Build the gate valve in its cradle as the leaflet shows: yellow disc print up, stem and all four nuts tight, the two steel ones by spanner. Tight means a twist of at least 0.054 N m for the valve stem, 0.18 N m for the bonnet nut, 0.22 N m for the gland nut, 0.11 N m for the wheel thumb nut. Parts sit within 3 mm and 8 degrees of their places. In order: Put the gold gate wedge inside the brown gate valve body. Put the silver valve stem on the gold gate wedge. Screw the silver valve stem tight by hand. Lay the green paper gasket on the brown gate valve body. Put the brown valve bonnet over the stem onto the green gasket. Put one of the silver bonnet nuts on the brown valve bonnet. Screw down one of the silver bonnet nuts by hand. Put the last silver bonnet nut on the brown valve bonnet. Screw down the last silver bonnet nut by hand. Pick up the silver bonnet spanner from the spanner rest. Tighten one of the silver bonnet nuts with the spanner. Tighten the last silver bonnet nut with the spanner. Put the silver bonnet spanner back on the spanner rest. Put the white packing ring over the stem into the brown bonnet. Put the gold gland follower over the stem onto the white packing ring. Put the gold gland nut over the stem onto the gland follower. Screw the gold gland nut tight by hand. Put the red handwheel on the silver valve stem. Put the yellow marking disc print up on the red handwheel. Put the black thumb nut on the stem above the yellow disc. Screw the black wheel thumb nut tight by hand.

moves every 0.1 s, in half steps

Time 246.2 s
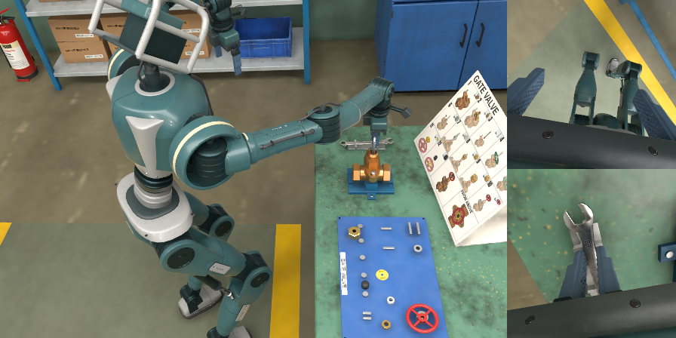C547 R575797553499600501492501400013e528723497 L461730582500600500554500416110e411694635

hold
hold
hold
R502500500498500498516
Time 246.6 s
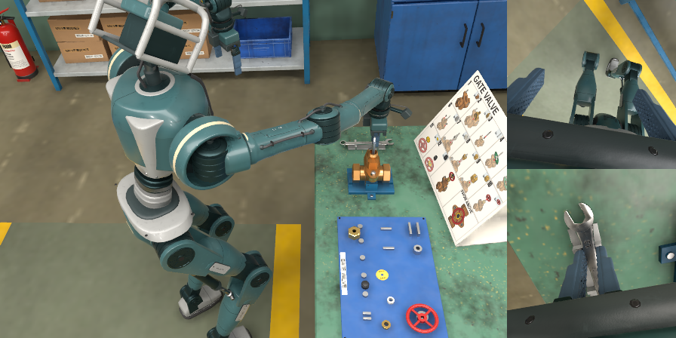C547 R575797553499600500492500400014e528724497 L461730582500600500554500416110e411694635

hold
R500500500500500500500
R500500500
hold
hold
